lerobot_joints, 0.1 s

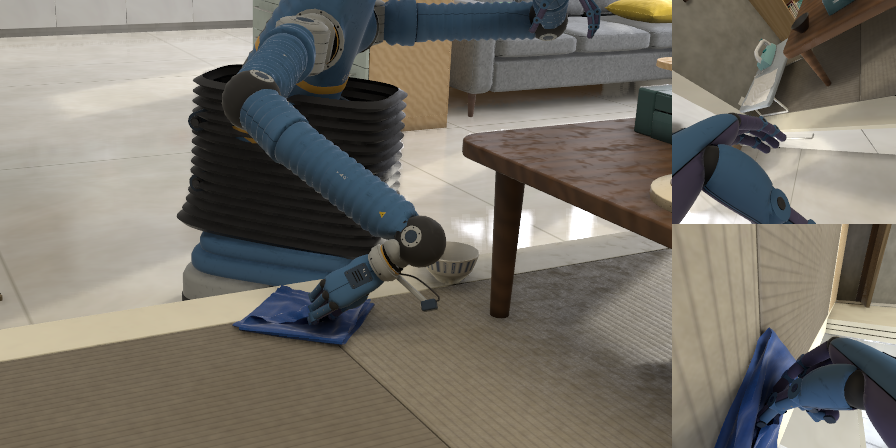R joints 110 83 -103 61 70 -114 83, 449 -973 21, -57 43 -71, -56 -83 -5, 10, tips 16 22 144, 15 61 142, 6 33 78, -9 31 71. L joints 120 21 -58 114 62 -116 76, 703 -28 426, 0 0 -100, -100 0 0, 116, tips 15 27 139, 23 -111 142, 6 -111 142, -10 -112 137. Torso joints 10. Camera 992 -2520 749, -31 90 -32, 94 33 2
{"right_j1.pos": 110.4, "right_j2.pos": 82.7, "right_j3.pos": -102.7, "right_j4.pos": 60.9, "right_j5.pos": 70.0, "right_j6.pos": -114.0, "right_j7.pos": 82.6, "right_grip.pos": 9, "right_thumb_x.pos": 16.0, "right_thumb_y.pos": 22.4, "right_thumb_z.pos": 144.5, "right_index_x.pos": 15.4, "right_index_y.pos": 61.2, "right_index_z.pos": 141.8, "right_middle_x.pos": 6.0, "right_middle_y.pos": 33.4, "right_middle_z.pos": 78.2, "right_ring_x.pos": -8.8, "right_ring_y.pos": 31.3, "right_ring_z.pos": 70.5, "left_j1.pos": 120.4, "left_j2.pos": 21.3, "left_j3.pos": -57.8, "left_j4.pos": 113.6, "left_j5.pos": 62.1, "left_j6.pos": -116.1, "left_j7.pos": 75.9, "left_grip.pos": 100, "left_thumb_x.pos": 15.2, "left_thumb_y.pos": 26.8, "left_thumb_z.pos": 138.8, "left_index_x.pos": 23.0, "left_index_y.pos": -110.9, "left_index_z.pos": 142.2, "left_middle_x.pos": 6.0, "left_middle_y.pos": -110.9, "left_middle_z.pos": 142.1, "left_ring_x.pos": -10.5, "left_ring_y.pos": -111.6, "left_ring_z.pos": 137.4, "t1.pos": 9.7}

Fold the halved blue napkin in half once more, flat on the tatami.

{"right_j1.pos": 110.9, "right_j2.pos": 82.5, "right_j3.pos": -102.2, "right_j4.pos": 60.3, "right_j5.pos": 69.3, "right_j6.pos": -113.5, "right_j7.pos": 82.7, "right_grip.pos": 9, "right_thumb_x.pos": 14.7, "right_thumb_y.pos": 22.0, "right_thumb_z.pos": 143.7, "right_index_x.pos": 15.3, "right_index_y.pos": 60.9, "right_index_z.pos": 141.7, "right_middle_x.pos": 6.3, "right_middle_y.pos": 34.6, "right_middle_z.pos": 79.4, "right_ring_x.pos": -8.8, "right_ring_y.pos": 31.4, "right_ring_z.pos": 70.2, "left_j1.pos": 120.4, "left_j2.pos": 21.3, "left_j3.pos": -57.8, "left_j4.pos": 113.6, "left_j5.pos": 62.1, "left_j6.pos": -116.1, "left_j7.pos": 75.9, "left_grip.pos": 100, "left_thumb_x.pos": 15.2, "left_thumb_y.pos": 26.8, "left_thumb_z.pos": 138.8, "left_index_x.pos": 23.0, "left_index_y.pos": -110.9, "left_index_z.pos": 142.2, "left_middle_x.pos": 6.0, "left_middle_y.pos": -110.9, "left_middle_z.pos": 142.1, "left_ring_x.pos": -10.5, "left_ring_y.pos": -111.6, "left_ring_z.pos": 137.4, "t1.pos": 9.7}
